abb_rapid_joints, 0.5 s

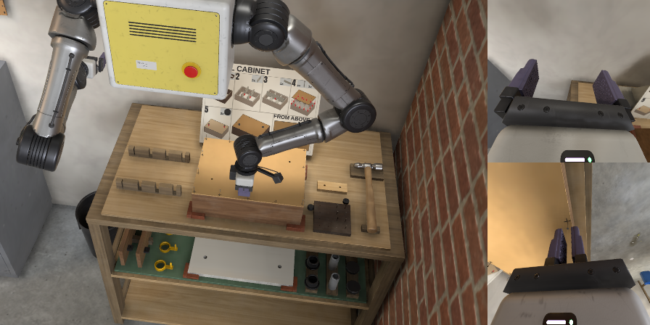R joints 9 50 -115 125 -11 -76 18, -39 -214 163, 0 0 -100, -100 0 0, 12. L joints -54 7 19 141 36 -12 158, 249 342 392, 97 5 -22, 3 -100 -8, 94. Torso joints 610. Base. Camera -1106 -267 1416, 69 4 -73, 11 -99 5
T_ROB_R: MoveAbsJ [8.5,50.1,-114.8,125.1,-10.8,-75.6,18.5], vmax, fine, tool0;
T_ROB_R: g_MoveTo 11.9;
T_ROB_L: MoveAbsJ [-53.9,6.8,18.6,140.6,35.9,-12.0,157.7], vmax, fine, tool0;
T_ROB_L: g_MoveTo 94.0;
Set_torso [610.3];
Set_base [0.0,0.0,0.0];

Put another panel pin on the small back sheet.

T_ROB_R: MoveAbsJ [12.0,65.4,-117.3,127.7,-14.3,-63.3,17.7], vmax, fine, tool0;
T_ROB_L: MoveAbsJ [-53.8,6.8,18.5,140.5,35.9,-11.9,157.6], vmax, fine, tool0;
Set_base [0.0,0.1,0.0];
